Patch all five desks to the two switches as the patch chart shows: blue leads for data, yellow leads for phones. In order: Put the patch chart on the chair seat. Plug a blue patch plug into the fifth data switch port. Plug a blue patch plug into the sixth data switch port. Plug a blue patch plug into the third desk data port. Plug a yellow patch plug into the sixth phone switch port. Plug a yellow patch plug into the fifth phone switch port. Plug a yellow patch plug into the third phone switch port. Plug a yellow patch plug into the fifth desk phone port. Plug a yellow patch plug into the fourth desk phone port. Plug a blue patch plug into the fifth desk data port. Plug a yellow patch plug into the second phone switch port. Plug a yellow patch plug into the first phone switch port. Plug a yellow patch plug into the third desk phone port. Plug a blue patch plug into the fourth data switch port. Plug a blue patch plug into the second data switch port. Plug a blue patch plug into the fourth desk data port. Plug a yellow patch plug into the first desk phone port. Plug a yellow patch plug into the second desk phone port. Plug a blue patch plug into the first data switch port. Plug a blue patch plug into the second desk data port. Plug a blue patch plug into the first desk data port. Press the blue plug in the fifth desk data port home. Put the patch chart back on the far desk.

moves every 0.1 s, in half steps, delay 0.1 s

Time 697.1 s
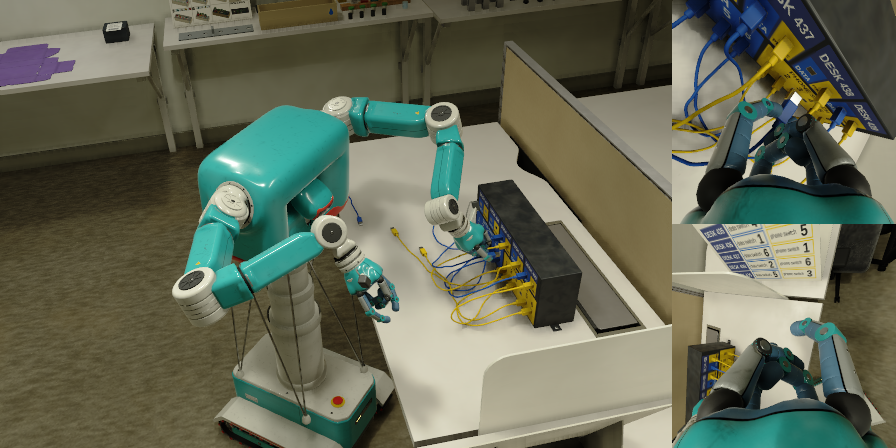C536 R510752515555577467434564539000t500518596i519500623m500484567r482500623e414731511 L582797614560579511578439515000t500482595i511500621m500516567r488500621e557728675

L522506505
L508502505498500501500
hold
hold
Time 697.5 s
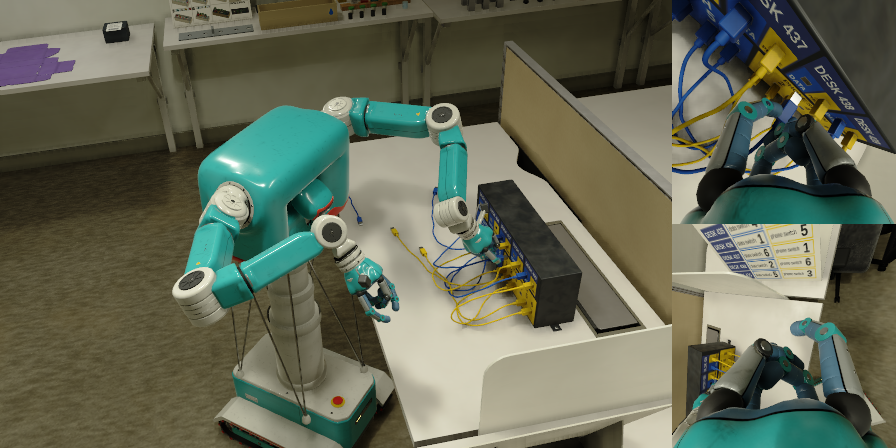C536 R510752515555577467434564539000t500518596i519500623m500484567r482500623e415731511 L586799615560580510578439515000t500482595i511500621m500516567r488500621e557729676

hold
hold
hold
L498498501
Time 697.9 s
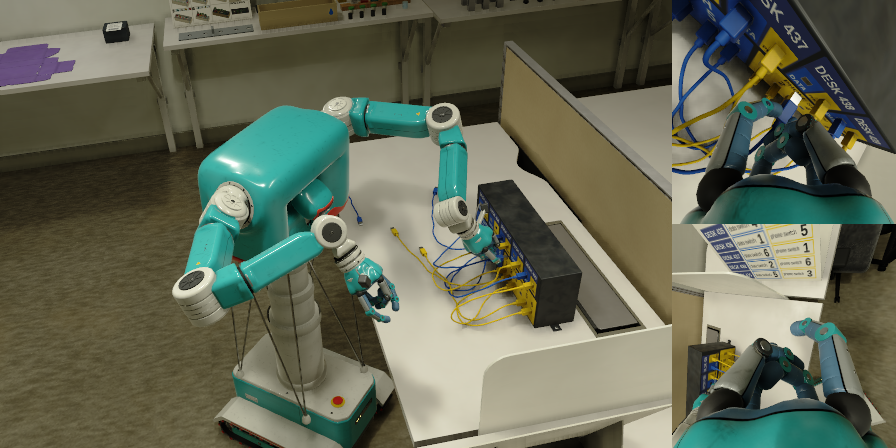C536 R510752515555577467434564539000t500518596i519500623m500484567r482500623e415731511 L586799615560580510578439515000t500482596i511500621m500516567r488500621e558729676

hold
hold
hold
hold
